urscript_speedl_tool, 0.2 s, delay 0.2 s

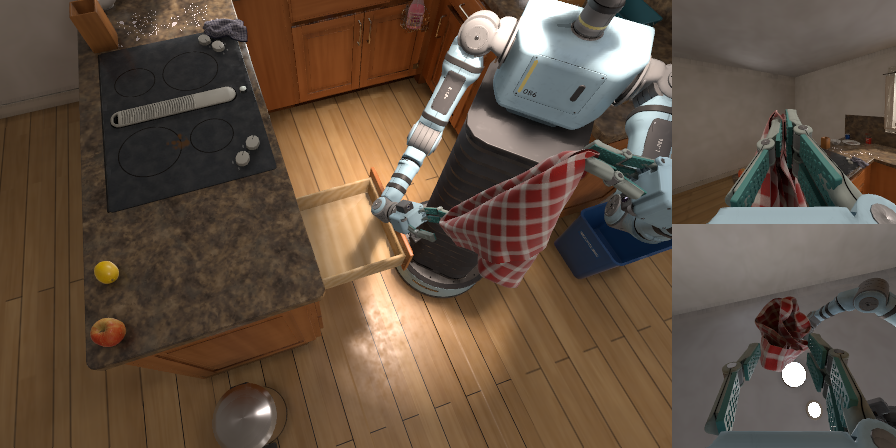R 248 795 380, 47 -67 -58, 79 2 61, 60. L 350 413 300, -92 -26 28, 29 1 96, 3. Camera 1970, 0 90 44, 100 0 0

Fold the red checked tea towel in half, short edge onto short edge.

speedl(in_tool([-0.026, -0.035, 0.039, -0.16, 0.10, 0.23]), a=5) # right
rq_move(147) # right
speedl(in_tool([0.000, 0.000, 0.000, 0.00, 0.00, 0.00]), a=5) # left
rq_move(255) # left
